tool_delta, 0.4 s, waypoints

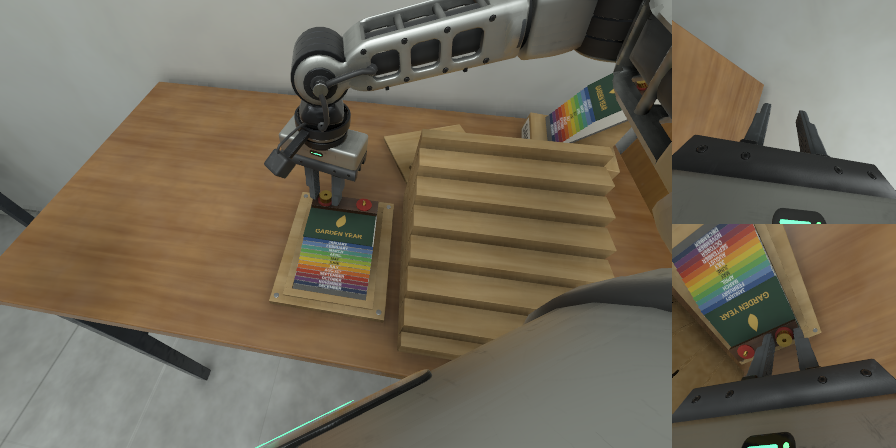R -17 383 330, 0 100 1, -93 0 38, 28. L -461 253 306, -24 23 94, -5 -97 22, 36. Base. Head -23 55. Camera 448, 0 82 57, 100 0 0

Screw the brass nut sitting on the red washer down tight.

R500500500499500399500 L500500500 B500500500
